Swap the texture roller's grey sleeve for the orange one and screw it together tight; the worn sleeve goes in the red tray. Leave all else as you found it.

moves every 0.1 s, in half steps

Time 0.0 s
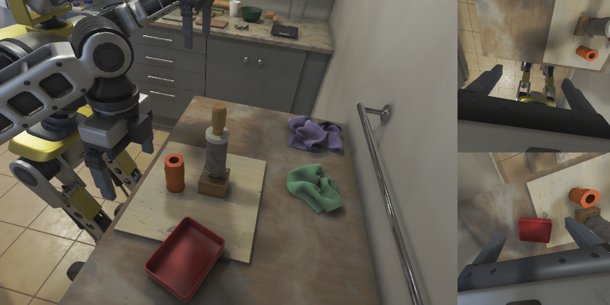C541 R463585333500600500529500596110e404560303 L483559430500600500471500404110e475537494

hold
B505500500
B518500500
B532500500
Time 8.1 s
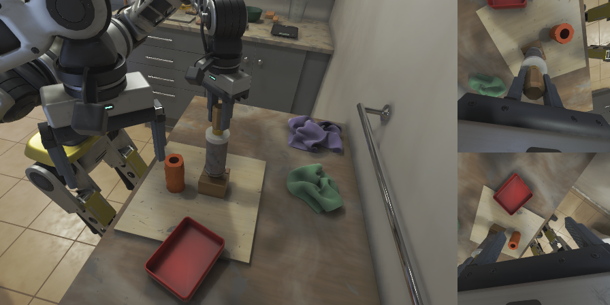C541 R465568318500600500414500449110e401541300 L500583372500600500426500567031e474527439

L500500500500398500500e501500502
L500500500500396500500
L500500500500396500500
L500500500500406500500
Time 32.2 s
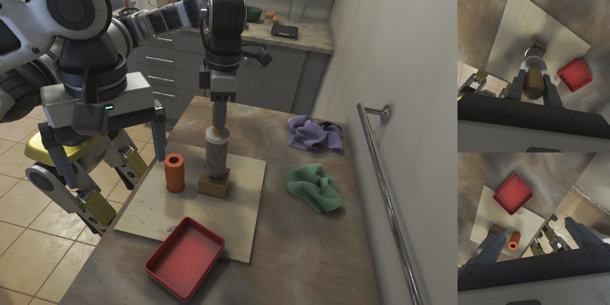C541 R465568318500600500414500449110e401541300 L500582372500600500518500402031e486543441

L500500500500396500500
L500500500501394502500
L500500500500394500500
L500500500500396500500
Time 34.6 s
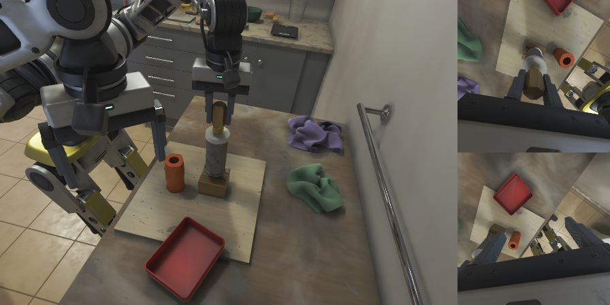C541 R465568318500600500414500449110e401541300 L500582372500600500400500503031e474527440

L500488500
L500486500
L500486500500500500500
L500490500
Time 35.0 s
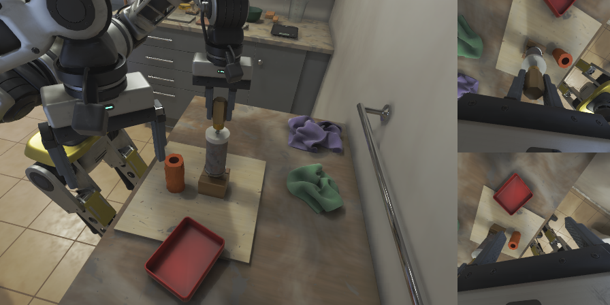C541 R465568318500600500414500449110e401541300 L500579372500600500400500502031e473526439

hold
L500498500
hold
R501500502500500500468 L500498500
R510502513 L501488504
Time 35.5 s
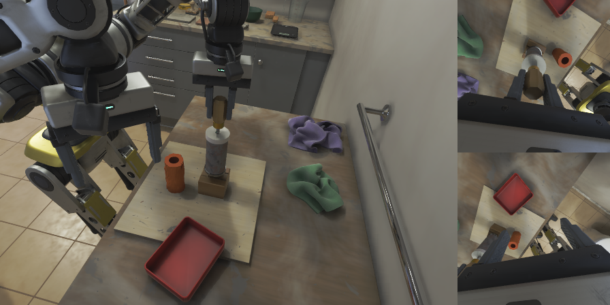C541 R466568318500600500414500449080e401541300 L500578372500600500400500502031e473526439

R521504530 L500476513500502500500
R533506553 L500472536500504500500
R544510570 L501476560500506500500
R551512582 L502480584500508500500
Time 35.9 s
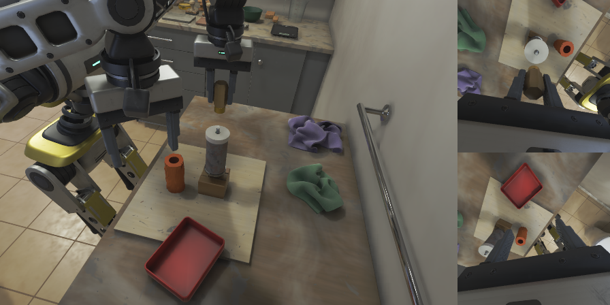C541 R474570330500600500414500449078e408537303 L501573382500600499400500505031e474521447

R554512585 L502484600500512500500
R554512585500500500500e563470542 L502486607501514502500
R554512585 L501488608503514500500
R554512585 L502492610503514500500
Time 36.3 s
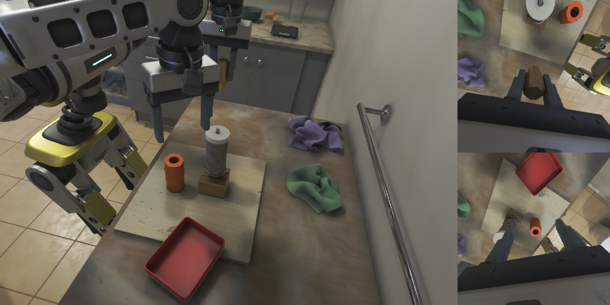C541 R484572347500600500414499449078e423531312 L501570402500600500401500514031e475515470

R552514583 L504492609501514502500
R551516582 L504492606501512502500
R547520577 L503492599502512499500
R539522563 L502492584502510499500
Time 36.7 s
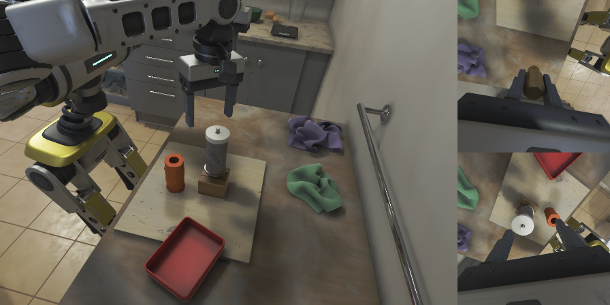C541 R496577367499600500414499449078e437529324 L502569428501600500403501525031e473516492

R531524547 L502494567501506502500e483508556
R519522528 L500496546501504502500
R508520514 L501496530
R504512505 L501496514
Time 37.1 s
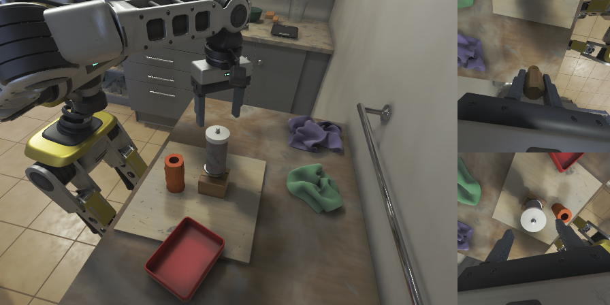C541 R500581372500600500414500449078e442531329 L502568437500600500404500528031e470518501

hold
L500500500
hold
R499502498
R499514498
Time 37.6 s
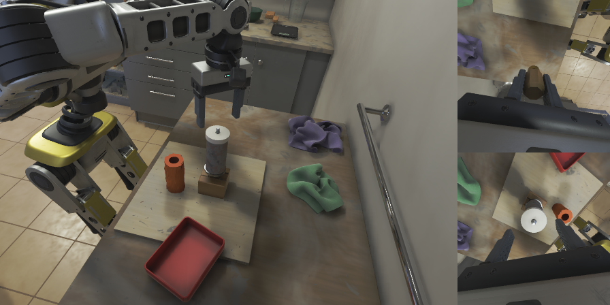C541 R500582372500600500414500449078e443531329 L502568437500600500404500527031e470518502

R500530500
R500538500
R500538500e503508498
R502530499
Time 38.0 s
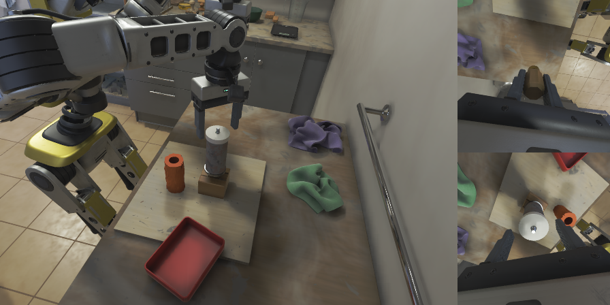C541 R500590372500600500414500449078e443533328 L502568437500600500404500527031e470518502

R502520499
hold
hold
hold
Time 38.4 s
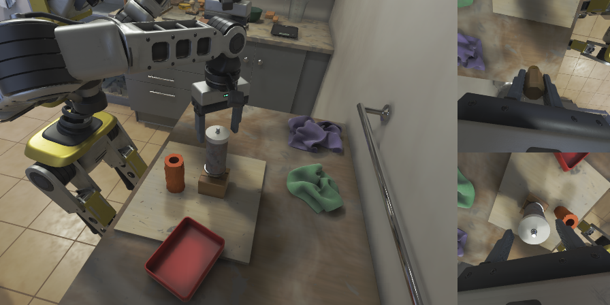C541 R500592372500600500414500449078e444534328 L502568437500600500404500527031e470518502

R500500500500500500468
hold
hold
hold
R500490500
